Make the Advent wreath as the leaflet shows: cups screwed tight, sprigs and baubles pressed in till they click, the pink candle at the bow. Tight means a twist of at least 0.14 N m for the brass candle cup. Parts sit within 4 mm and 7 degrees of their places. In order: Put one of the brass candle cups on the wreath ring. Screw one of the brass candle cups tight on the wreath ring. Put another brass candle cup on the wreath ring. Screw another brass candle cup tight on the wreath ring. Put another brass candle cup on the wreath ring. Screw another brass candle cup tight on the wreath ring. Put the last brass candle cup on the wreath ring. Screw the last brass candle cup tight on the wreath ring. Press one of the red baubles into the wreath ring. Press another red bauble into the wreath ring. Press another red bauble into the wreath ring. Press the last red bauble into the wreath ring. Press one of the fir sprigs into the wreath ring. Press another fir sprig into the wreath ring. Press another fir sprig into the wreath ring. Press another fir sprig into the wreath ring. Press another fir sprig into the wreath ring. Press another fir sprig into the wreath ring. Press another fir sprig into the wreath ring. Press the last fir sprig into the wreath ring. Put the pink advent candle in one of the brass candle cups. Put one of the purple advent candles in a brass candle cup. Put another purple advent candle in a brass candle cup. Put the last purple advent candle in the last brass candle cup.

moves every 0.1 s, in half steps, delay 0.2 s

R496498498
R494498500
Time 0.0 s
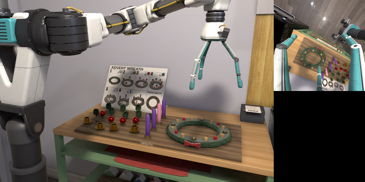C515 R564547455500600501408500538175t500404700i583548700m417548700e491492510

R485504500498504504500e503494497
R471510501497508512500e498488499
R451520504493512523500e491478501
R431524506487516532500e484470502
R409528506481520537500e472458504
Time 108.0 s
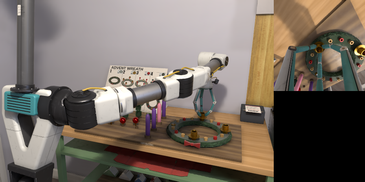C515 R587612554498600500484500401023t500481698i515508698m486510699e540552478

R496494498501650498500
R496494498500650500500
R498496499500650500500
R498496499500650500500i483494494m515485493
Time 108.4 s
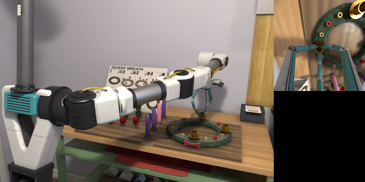C515 R586612554499600501413500451023t500481698i515508698m486510699e540553477

R496496498500650500500
R496496498500652500500e494494510
R498496499500652500500
R499496497500652500500
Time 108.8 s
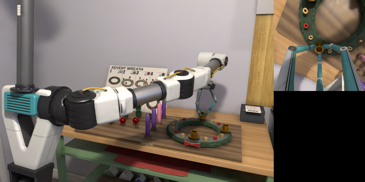C515 R586612554500600501407500536023t500481698i515509698m486510699e540553477

R499496497500650500500
R499496497500650500500
R498496495500642500500
R498496495500602500500
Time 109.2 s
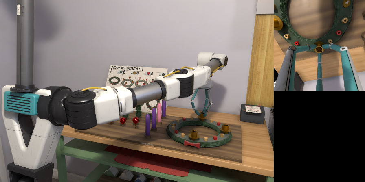C515 R586612555501600501470500596023t500481698i515509698m485510699e540552477

hold
Rt500509497i485495495m514487494
Rt500511497i483494494m515486493
hold
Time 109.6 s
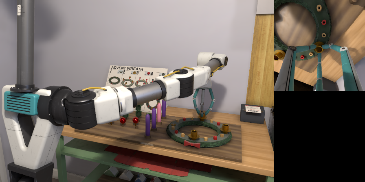C515 R587612555501600500535500594023t500481698i514509698m485509699e540552477

R498496495499498497500t500508498i487496496m512489495
R498496495499484497500t500503500i496498499m504496499
R498496495500464500500t500499500i501500500m499500500
R498496495500426500500t500499500i501501500m499501500
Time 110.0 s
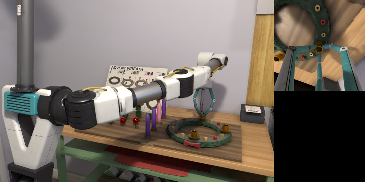C515 R587612555501600500536500593023t500481698i514509698m485509699e540552477

R497498497500388500500t500498500i501500500m499501500
R494498498500364500500t500498500m499501500
R494498498500354500500t500500499
R497496497500354500500i500499499
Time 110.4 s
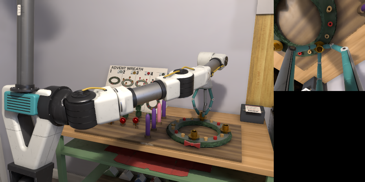C515 R587612555501600500500500600028t500479699i517512699m484510699e540552477

R497496497501352498500t500501500
R497496497501352498500i499499499
R496496498500352500500
R496496498500352500500
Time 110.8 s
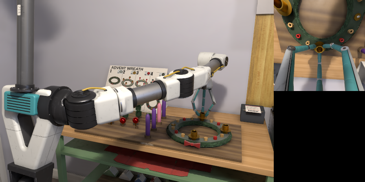C515 R586612554500600501424499565028t500479698i518510698m483511699e540552477

R494498500500352500500
R494498498501352498500
R497496497501352498500i499498500
R496496498500352500500i499499500
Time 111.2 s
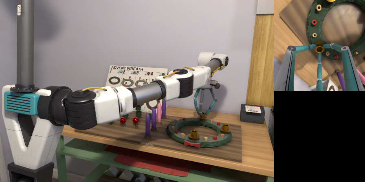C515 R586612554499600501402499482029t500479698i517511698m482511699e540552478

R494496498500354500500
R494496498500354500500
R494496498500352500500
R496496498500352500500
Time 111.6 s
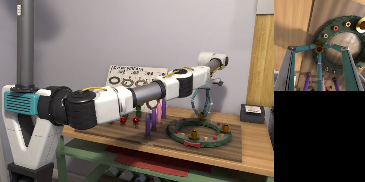C515 R587612554499600500451499413028t500479698i517510698m482511699e540552479

R496496500500352500500
R496496498502352501500
R495496496502352501500
R495496496502352501500
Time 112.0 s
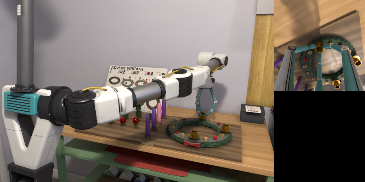C515 R587612554499600499535499406028t500479698i517510698m482511699e539552479

R495496496500352500500
R494496498500352500500i501501500m499500500
R494496498500360500500
R495498496500402500500
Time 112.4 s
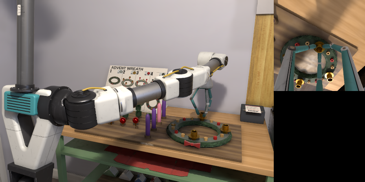C515 R587612554500600499595500468028t500479698i517510698m482511699e540552479

R497498497500448500500t500499501i502501501m498501500
Rt500498501i502501501
Rt500498501i502501501
hold
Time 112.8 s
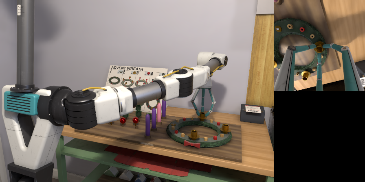C515 R587612555500600499595500531030t500479699i518511699m481511699e540552478

R495496496500502500500t500502500i498498500m502499500
R494496498501508498500t500505500i496497500m504497500
R494496500501522498500t500505500i496497500
R494496500500564500500t500504500i497498500m504498500
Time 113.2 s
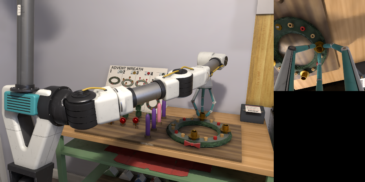C515 R587612555500600499595500532030t500479699i518511700m481511699e540552479

R494496498500606500500t500504498i495497498m504497498
R494498498500636500500t500509497i487494496m511493496
R497498497500646500500t500514495i480491493m518488493
R497496497500648500500t500514495i480491492m518487493
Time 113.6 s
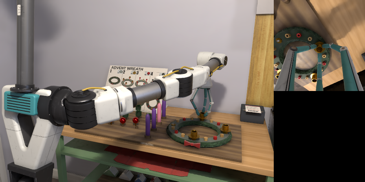C515 R587612555500600498600500491025t500482699i517509700m484511699e539552479

R497496497500650500500m516487493
R495496496501650498500m516486493
R495496496501650498500t500513496i480493493
R494496498500650500500
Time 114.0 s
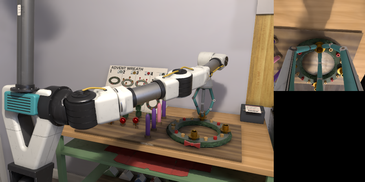C515 R587612554499600499557500418023t500483698i516508699m485511699e539552479

R494496498500650500500
R494496498500650500500
R494496498500650500500i480493493m516485493
R494496500500650500500
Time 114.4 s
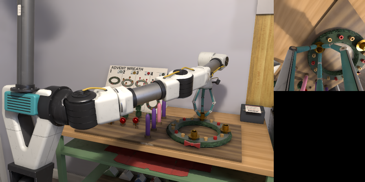C515 R587612554499600500472500404023t500483698i516508699m485511699e540552479

R492496499500650500500
R492496499500650500500
R492494499500650500500i480494493m515484493
R493496501500650500500
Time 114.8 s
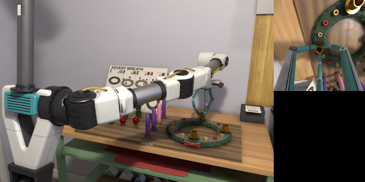C515 R587612554499600501407500462023t500483699i515508699m485510699e540552478

R493496501500648500500
R493496501500648500500e493496508
R495496502500650500500
R496494500500650500500m517488493
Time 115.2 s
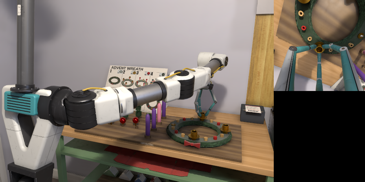C515 R586612554500600501412500548023t500482699i515509699m484508699e540553477

R496496500500650500500
R497496501501650498500i482491493m517489493
R497496501501642498500
R497496501501600498500
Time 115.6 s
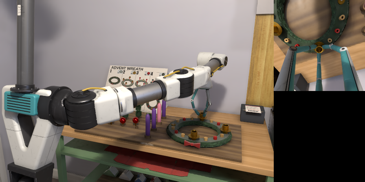C515 R586612555501600500482500598023t500482699i514510699m483508699e540552477

R498496499500554500500
Ri484491494m518490493
hold
hold
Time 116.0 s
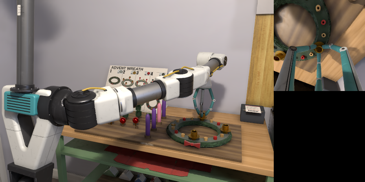C515 R586612555501600499536500593023t500482699i514509699m483507699e540552478

R496496498503482499500t500511497i487493495m513493495
R496496498503462499500t500504499i496497499m504497499
R496496498500422500500t500499500i501500500m500501500
R497496497500388500500t500499500i501500500m499501500
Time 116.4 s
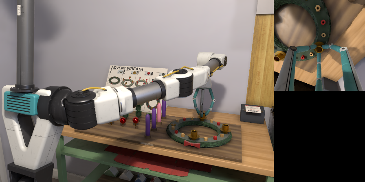C515 R586612555501600500533500594023t500481699i514509699m483507699e540552478

R496496498500364500500t500498500i501500500m499502500
R497496497500354500500t500498500i502501500m498502500
R497496497500352500500
R495498496500352500500
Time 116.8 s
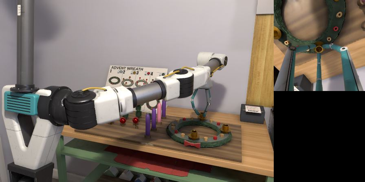C515 R586612555501600501469500595028t500478699i516510699m482509699e540552478

R495498496500352500500i501500500
R497496497500352500500i502501500m500501500
R496496498501352498500t500499500i503501500m499501500
R496496498501352498500m499501500
